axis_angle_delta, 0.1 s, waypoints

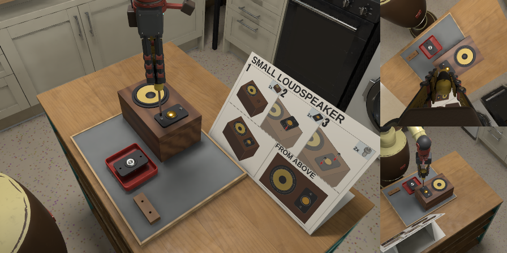R 555 -136 309, 0 0 -100, 74 67 0, 30. Camera 120 -608 803, 52 43 -74, 64 -77 0

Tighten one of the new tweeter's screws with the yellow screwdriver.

position: 0.0 0.0 -0.9; rotation: -0.22 -0.23 0.95 0.3; gripper: 2.1
